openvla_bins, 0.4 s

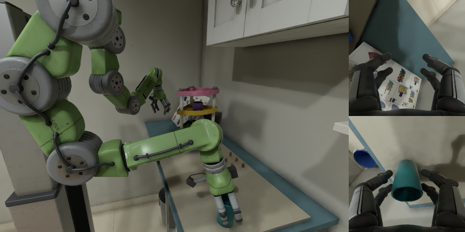R 159 278 517, 31 91 28, 0 -30 95, 60, tips 18 -38 147, 18 38 146, -18 38 147, -18 -38 147. L -89 -36 1171, 12 88 45, -84 -16 53, 66, tips 18 41 147, 18 -41 147, -18 -41 147, -18 41 147. Base. Camera 478, 0 -96 -29

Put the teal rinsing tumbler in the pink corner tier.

128 130 129 128 128 128 54 128 138 126 128 114 125 128 114 125 128 142 125 128 128 128 128 128 128 134 128 128 128 128 128 128 128 128 128 128 128 128 128 128 128
